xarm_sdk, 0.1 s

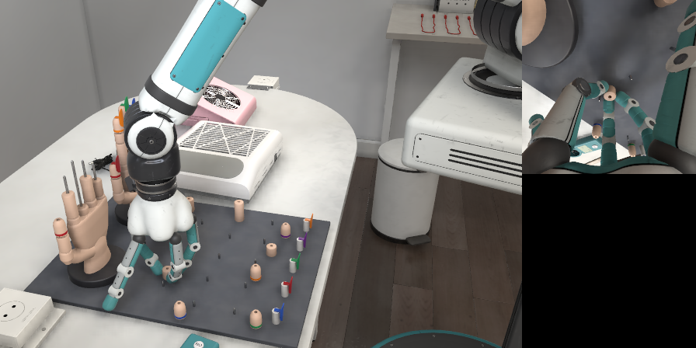R 471 400 28, 0 0 -100, -98 -21 0, 15, tips 0 -15 147, 113 -36 129, 10 13 147, -9 12 148, -111 -36 131. Camera -13 907 598, 44 -74 -50, -86 -51 -1
arm.set_servo_cartesian([471.2, 399.6, 27.8, 180.0, 0.0, -77.8])
arm.set_gripper_position(81)
arm.move_thumb(0.0, -14.8, 147.5)
arm.move_index(113.1, -36.3, 129.0)
arm.move_middle(10.1, 13.4, 147.3)
arm.move_ring(-9.1, 12.1, 147.9)
arm.move_little(-111.3, -36.1, 130.7)

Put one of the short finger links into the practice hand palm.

arm.set_servo_cartesian([471.7, 399.1, 33.1, 179.9, 0.0, -77.8])
arm.set_gripper_position(1)
arm.move_thumb(0.0, -1.3, 138.5)
arm.move_index(111.1, -35.8, 131.0)
arm.move_middle(2.6, 3.4, 139.8)
arm.move_ring(-1.1, 1.6, 139.4)
arm.move_little(-110.8, -36.1, 130.7)
